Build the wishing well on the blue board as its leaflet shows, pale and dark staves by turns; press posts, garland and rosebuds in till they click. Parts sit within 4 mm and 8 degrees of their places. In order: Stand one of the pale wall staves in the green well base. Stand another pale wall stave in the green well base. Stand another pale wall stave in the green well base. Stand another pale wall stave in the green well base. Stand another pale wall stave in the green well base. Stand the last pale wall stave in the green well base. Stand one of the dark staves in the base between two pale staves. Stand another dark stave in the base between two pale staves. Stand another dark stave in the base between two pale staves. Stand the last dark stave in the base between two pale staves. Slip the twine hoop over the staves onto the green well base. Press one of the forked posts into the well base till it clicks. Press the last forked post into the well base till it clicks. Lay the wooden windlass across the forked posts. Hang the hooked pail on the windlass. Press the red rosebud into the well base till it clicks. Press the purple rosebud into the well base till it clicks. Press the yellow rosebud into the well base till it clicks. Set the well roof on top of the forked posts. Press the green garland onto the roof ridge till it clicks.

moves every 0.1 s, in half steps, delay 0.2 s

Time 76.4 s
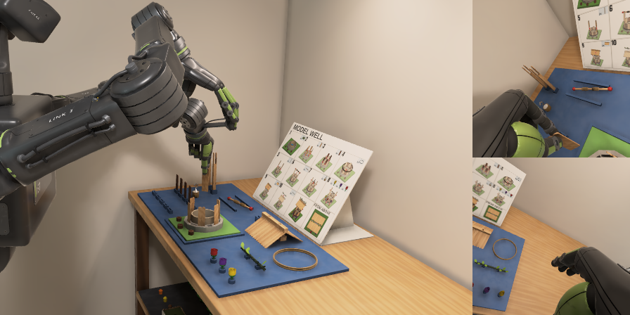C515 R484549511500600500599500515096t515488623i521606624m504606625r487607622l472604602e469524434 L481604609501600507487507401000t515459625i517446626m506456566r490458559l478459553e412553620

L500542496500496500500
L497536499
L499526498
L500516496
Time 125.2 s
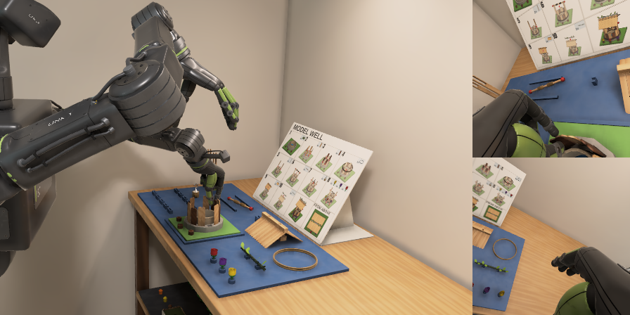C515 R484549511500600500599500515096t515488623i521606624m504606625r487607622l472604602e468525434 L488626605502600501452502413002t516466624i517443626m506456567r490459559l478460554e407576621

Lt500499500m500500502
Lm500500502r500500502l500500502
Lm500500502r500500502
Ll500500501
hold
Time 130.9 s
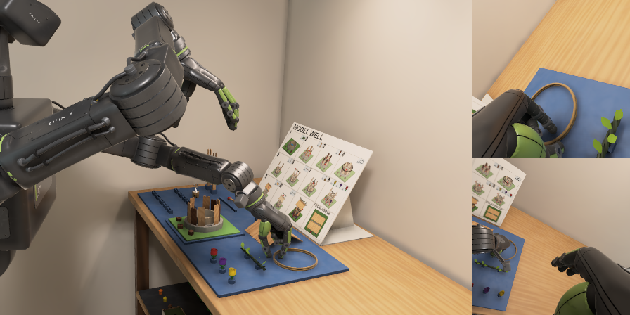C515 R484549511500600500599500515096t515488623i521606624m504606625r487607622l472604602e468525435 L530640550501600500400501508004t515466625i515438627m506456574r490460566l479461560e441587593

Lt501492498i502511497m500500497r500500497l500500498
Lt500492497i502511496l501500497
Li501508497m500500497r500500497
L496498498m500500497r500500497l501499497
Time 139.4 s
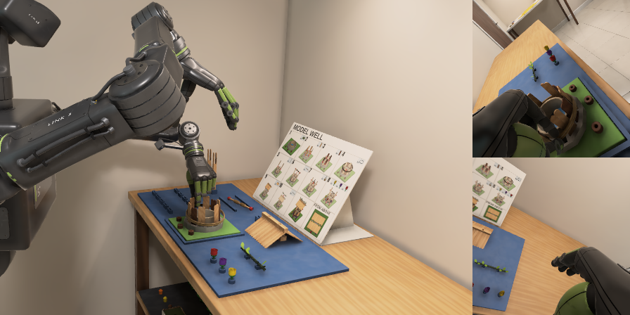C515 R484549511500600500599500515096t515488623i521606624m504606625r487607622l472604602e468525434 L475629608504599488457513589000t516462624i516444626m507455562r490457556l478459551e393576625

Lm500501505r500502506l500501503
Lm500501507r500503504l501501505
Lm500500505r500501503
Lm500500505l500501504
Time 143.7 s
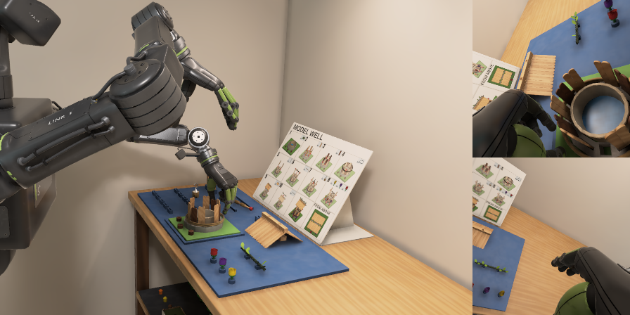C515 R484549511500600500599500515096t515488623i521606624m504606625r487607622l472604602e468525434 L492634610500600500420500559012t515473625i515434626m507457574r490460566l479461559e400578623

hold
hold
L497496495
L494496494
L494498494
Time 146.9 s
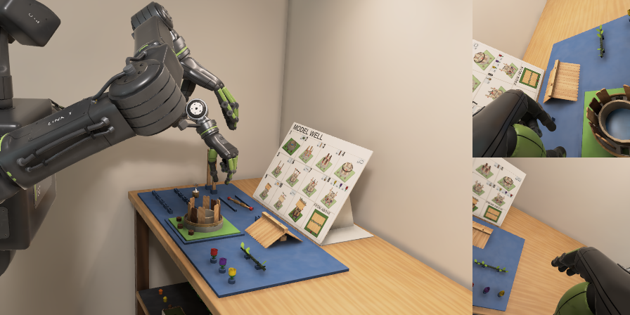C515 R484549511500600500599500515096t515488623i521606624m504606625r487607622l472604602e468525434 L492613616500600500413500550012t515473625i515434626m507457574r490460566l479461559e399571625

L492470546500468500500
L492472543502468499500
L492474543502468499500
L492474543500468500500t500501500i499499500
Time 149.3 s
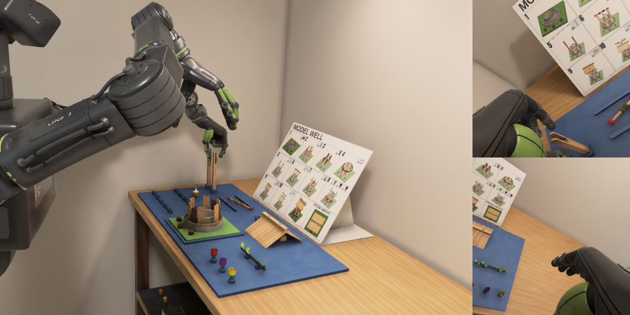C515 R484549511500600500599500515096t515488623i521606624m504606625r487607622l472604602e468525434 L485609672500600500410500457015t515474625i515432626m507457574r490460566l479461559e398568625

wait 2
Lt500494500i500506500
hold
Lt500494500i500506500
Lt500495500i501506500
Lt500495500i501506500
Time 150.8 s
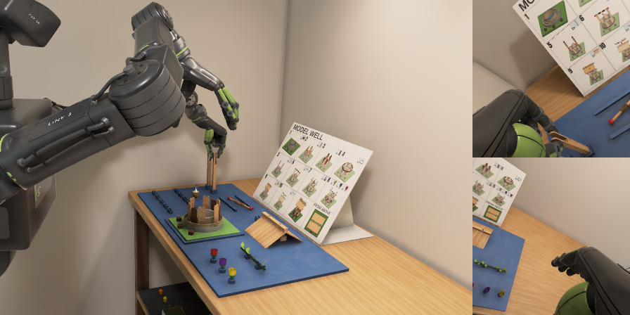C515 R484549511500600500599500515096t515488623i521606624m504606625r487607622l472604602e468525434 L485609672500600500410500457000t515464624i516443626m507456571r490460563l479461558e398568625

Lm500500497l500500498
Lm500500497r500500497l500500498
L498494497
L498488497m500500497r500499497l500499498
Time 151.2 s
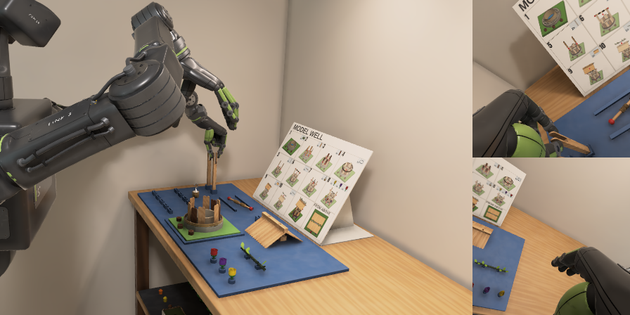C515 R484549511500600500599500515096t515488623i521606624m504606625r487607622l472604602e468525434 L485609672500600500410500457000t515464624i516443626m507456568r491460561l479460555e398568625

L498478497
L498468497
L498458497m500499498r499499499l500499498
L498450497
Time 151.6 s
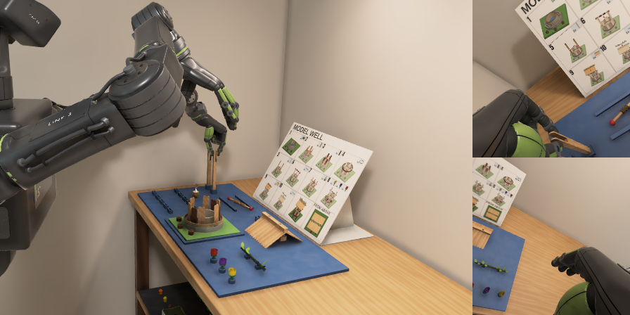C515 R484549511500600500599500515096t515488623i521606624m504606625r487607622l472604602e468525434 L485606672500600500410500457000t515464624i516443626m507456565r491459557l479459553e398567625

L498440497
L498430497t502489497r500498499
L499432487500498500500
L499440469
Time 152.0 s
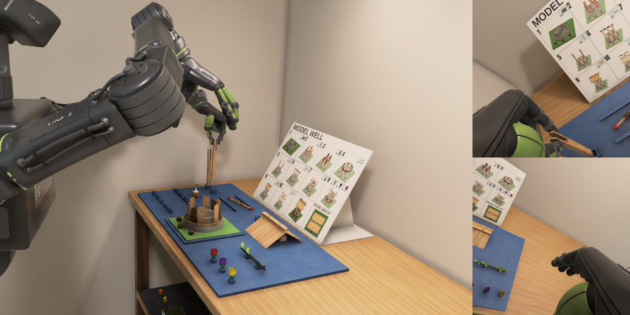C515 R484549511500600500599500515096t515488623i521606624m504606625r487607622l472604602e468525434 L485595672500600500410500457000t515464624i516443626m507455563r490458556l478458551e399564625

L499456451
L499474436500498500500
L499490429
L500496426500498500500e474498505
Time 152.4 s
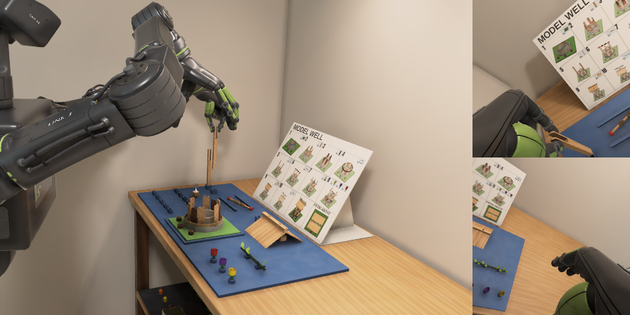C515 R484549511500600500599500515096t515488623i521606624m504606625r487607622l472604602e468525434 L485584664500600500410500456000t515464624i516443626m507455563r490457556l478458551e399562625

L499498425
L499500425497498499500
L499500425498498501500
L500496426500498500500
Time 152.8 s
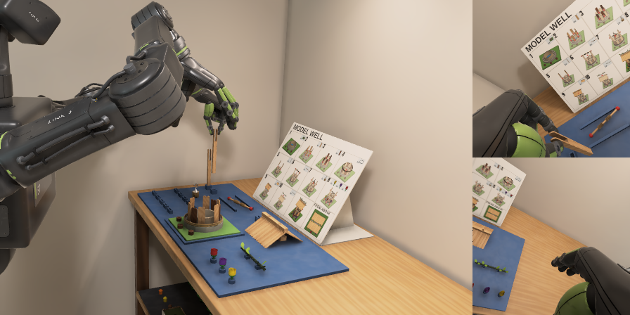C515 R484549511500600500599500515096t515488623i521606624m504606625r487607622l472604602e468525434 L485584649500600501411501455000t515464624i516443626m507455563r490457556l478458551e393561626

L500496426
L498496427500498500500
L500496426
L500496426498498501500
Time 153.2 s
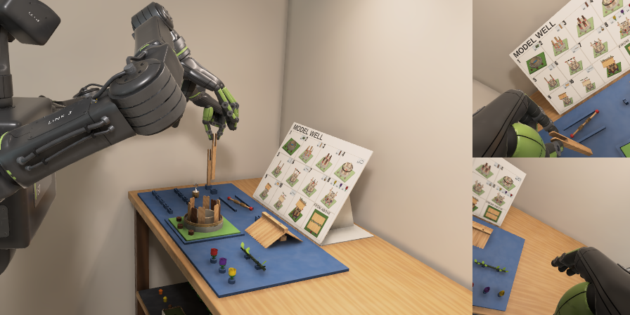C515 R484549511500600500599500515096t515488623i521606624m504606625r487607622l472604602e469525434 L485584633501600501412501453000t515464624i516443626m507455563r490457556l478458551e392562627

L499496425498498501500
L499496425500498500500
Re498500504 L497496426e519496497
L497496426500498500500e523494495
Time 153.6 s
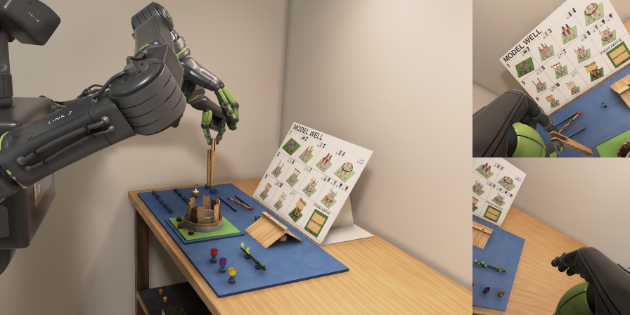C515 R484549511500600500599500515096t515488623i521606624m504606625r487607622l472604602e469525434 L485584617500600500412501452000t515464624i516443626m507455563r490457556l478458551e394562626

L499498429
L500498431500498500500
L500498433
L500496441
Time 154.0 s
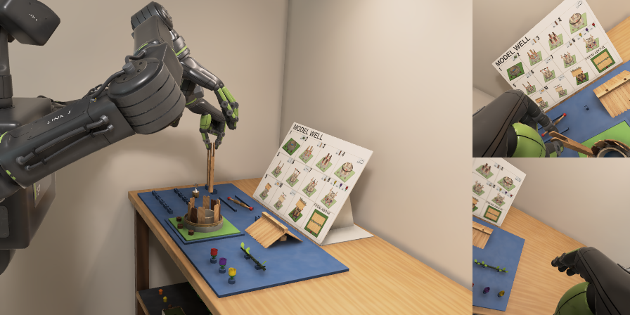C515 R484548511500600500599500515096t515488623i521606624m504606625r487607622l472604602e468524434 L485583601501600501413501450000t515464624i516443626m507455563r490457556l478458551e400562625

L500498448500498500500
L498500453
L498502463
L498506475
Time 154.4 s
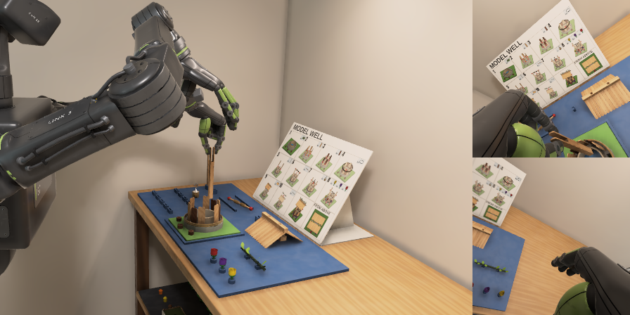C515 R484549511500600500599500515096t515488623i521606624m504606625r487607622l472604602e468524434 L486584589501600501414501449000t515464624i516443626m507455563r490457556l478458551e407562623

L499510484
L499510491
L498506497
hold
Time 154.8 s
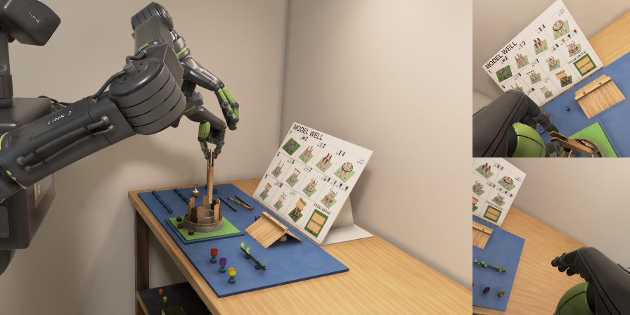C515 R484549511500600500599500515096t515488623i521606624m504606625r487607622l472604602e468524434 L486586585501600501414501449000t515464624i516443626m507455563r490457556l478458551e411563621

hold
hold
L499502498499500498500
L499508498499502498500
L498514497502506499500
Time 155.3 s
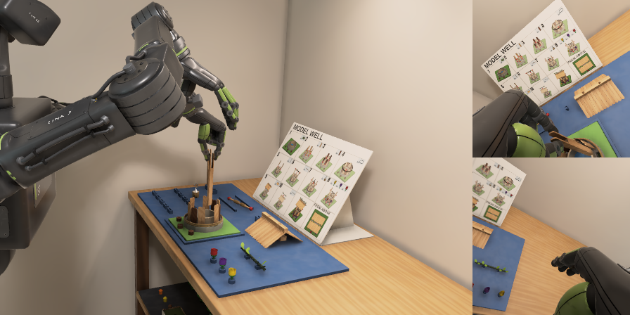C515 R484549511500600500599500515096t515488623i521606624m504606625r487607622l472604602e468524434 L486586585501600501414501449000t515464624i516443626m507455563r490457556l478458551e410563622

L498520497502508499500
L498524497
L498526497501502497500
L499528498
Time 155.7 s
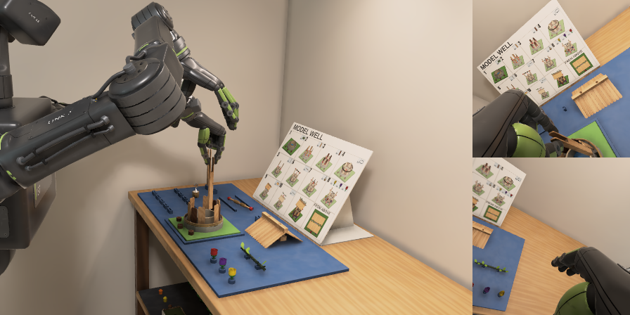C515 R484549511500600500599500515096t515488623i521606624m504606625r487607622l472604602e468524434 L486589585502600501412502452000t515464624i516443626m507455563r490457556l478458551e408565622

L497526499e489502505
L498520497500500500500
L498514497
L498510497
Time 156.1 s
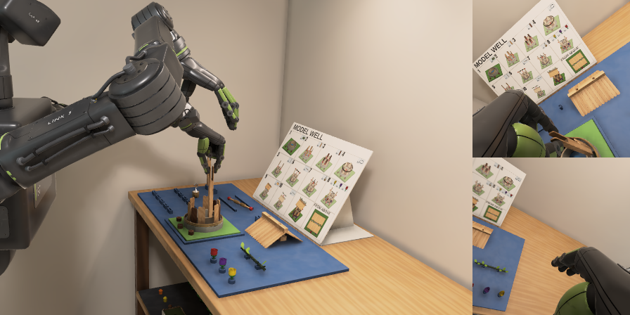C515 R484549511500600500599500515096t515488623i521606624m504606625r487607622l472604602e468525434 L486597585503600501412503453000t515464624i516443626m507455563r490457556l478458551e406566623

L499508498
hold
hold
hold
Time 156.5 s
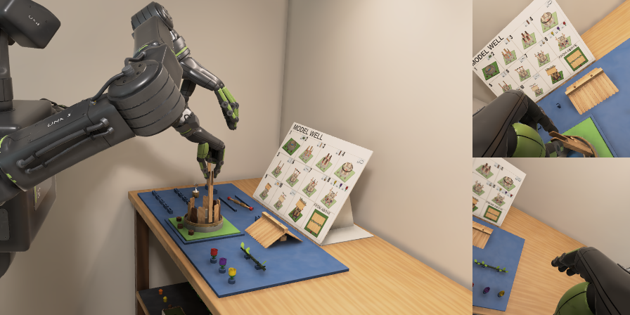C515 R484548511500600500599500515096t515488623i521606624m504606625r487607622l472604602e468525435 L486599585502600501412503453000t515464624i516443626m507455563r490457556l478458551e406567623

L496500498
L496504498
L499506498
L499508498
L498508497
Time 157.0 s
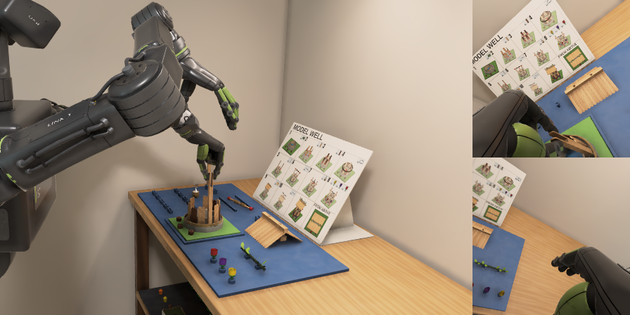C515 R484549511500600500599500515096t515488623i521606624m504606625r487607622l472604602e468525434 L485601585502600501412503453000t515464624i516443626m507455563r490457556l478458551e406567623

L498508497
L499508498
L499506498
L499502498
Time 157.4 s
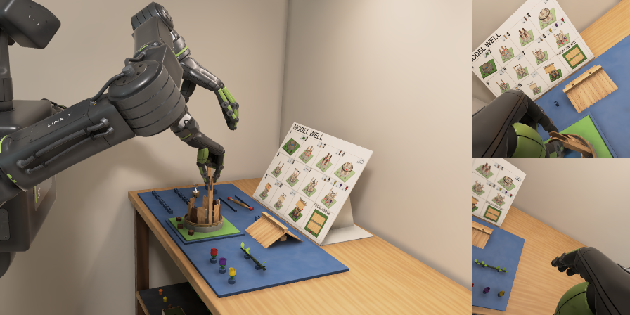C515 R484549511500600500599500515096t515488623i521606624m504606625r487607622l472604602e468525434 L486603585502600501412503453000t515464624i516443626m507455563r490457556l478458551e405568623

hold
L498498497
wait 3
L499500498t503483494i503517493
L497504499t504479492i504521491
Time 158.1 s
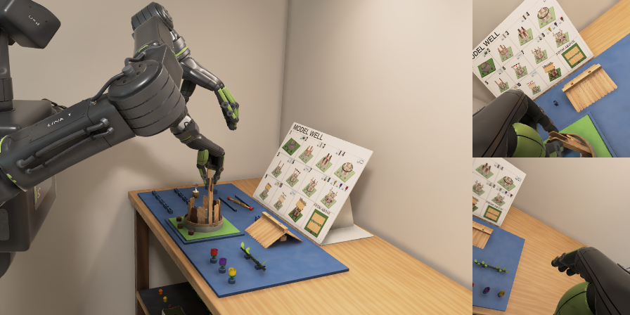C515 R484549511500600500599500515096t515488623i521606624m504606625r487607622l472604602e468525434 L486604585502600501412503453000t515464624i516443626m507455563r490457556l478458551e405569623

L497506499
L498504497t503479492
L498504497
L498504497
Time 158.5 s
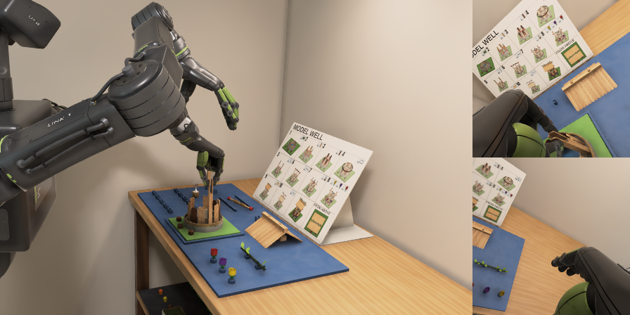C515 R484549511500600500599500515096t515488623i521606624m504606625r487607622l472604602e468525434 L485605585502600501412503453000t516464624i516444625m507455563r490457556l478458551e405569623

L498504497
L498504497
hold
L498504497
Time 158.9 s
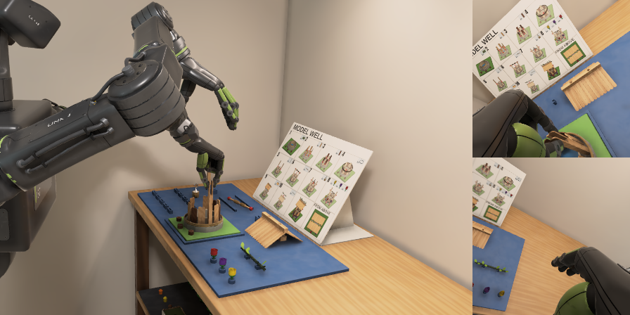C515 R484549511500600500599500515096t515488623i521606624m504606625r487607622l472604602e468525434 L485606585503600501412503453000t516463624i516444625m507455563r490457556l478458551e405569623

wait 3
L498506497
L498508497
hold
L496508498
hold
hold
L498506497
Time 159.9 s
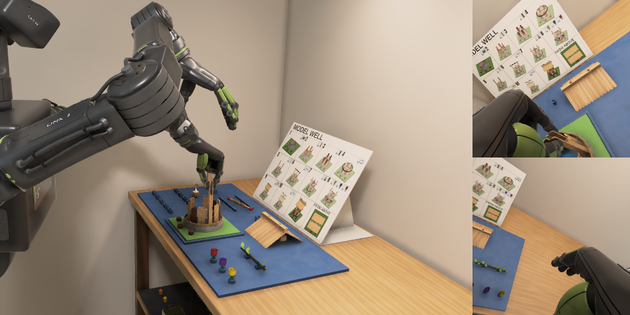C515 R484549511500600500599500515096t515488623i521606624m504606625r487607622l472604602e468525435 L486607585503600501412503453000t516463624i516444625m507455563r490457556l478458551e405570623

L498504497
L498500497
L498498497
L498496497
hold
L498496497
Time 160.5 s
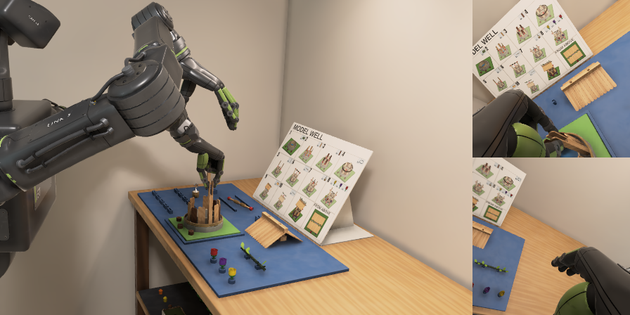C515 R484549511500600500599500515096t515488623i521606624m504606625r487607622l472604602e468525435 L486606585503600501412503453000t516463624i516444625m507455563r490457556l478458551e405569623

hold
hold
L498494497
L498492497
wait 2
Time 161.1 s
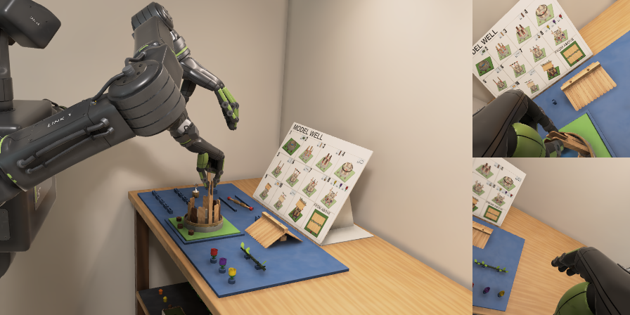C515 R484549511500600500599500515096t515488623i521606624m504606625r487607622l472604602e468525434 L485606585502600501412502453000t516463624i516444625m507455563r490457556l478458551e405569623

hold
hold
L499500498
L499502498t502484494i503516493
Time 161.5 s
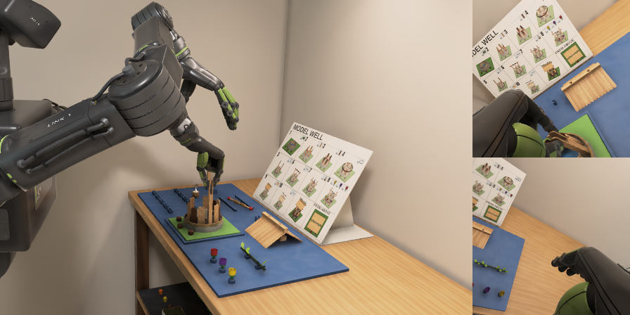C515 R484549511500600500599500515096t515488623i521606624m504606625r487607622l472604602e468525434 L485606585503600501412503453000t516464624i516444625m507455563r490457556l478458551e405569623

Lt501495498i501506498
Lt500501500i500499500
Lt500503500i499497500
Lt500504500i499495500
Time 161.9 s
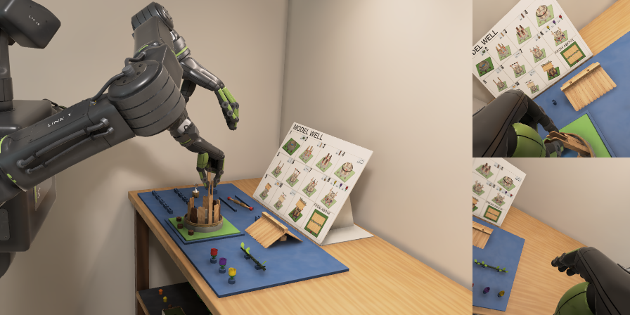C515 R484549511500600500599500515096t515488623i521606624m504606625r487607622l472604602e468525434 L486606585503600501412503453000t516465624i517443625m507455563r490457556l478458551e405569623

Lt500511500i499488500m500502503r500502504l500501504
Lt500509500i499490500m500503505r500501503l500501503
Lt500505500i500494500m499501507r500502506l500502505
Li500499500m499500506r500501504l500500503
